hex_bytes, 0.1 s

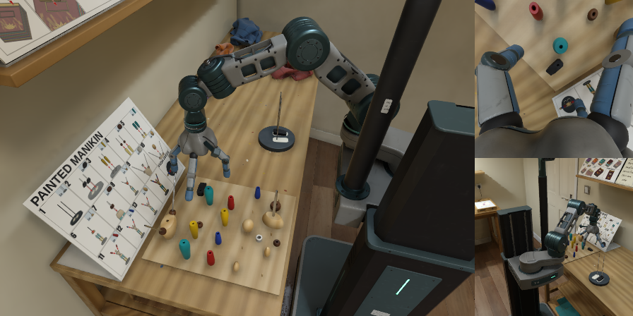R -113 662 656, -1 100 -3, -99 0 15, 142, tips 0 -80 158, 124 0 138, 0 80 158, -124 0 138. Base. Camera 758, 0 68 73, 100 0 0

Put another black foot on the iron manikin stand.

7F37FE83180A84A7FF3DD80082D7FF8008008008007E17FF800800800800800800
